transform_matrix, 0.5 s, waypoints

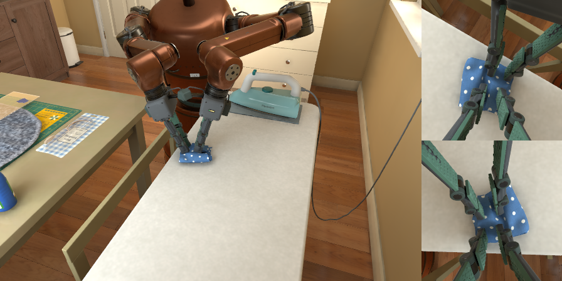R 789 231 727, -8 36 -93, 97 26 2, 19. L 782 281 737, 7 -26 -96, -97 -26 0, 21. Camera 1494 565 1302, -77 -27 -59, -33 94 0
right matrix: -0.246 0.966 -0.077 0.789 0.896 0.257 0.363 0.231 0.370 0.021 -0.929 0.727; gripper: 0.019
left matrix: 0.250 -0.966 0.068 0.782 -0.930 -0.258 -0.260 0.281 0.268 0.002 -0.963 0.737; gripper: 0.021

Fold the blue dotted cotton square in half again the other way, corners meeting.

right matrix: -0.246 0.966 -0.077 0.789 0.896 0.257 0.363 0.231 0.370 0.020 -0.929 0.724; gripper: 0.020
left matrix: 0.254 -0.966 0.049 0.778 -0.947 -0.259 -0.191 0.298 0.197 0.002 -0.980 0.726
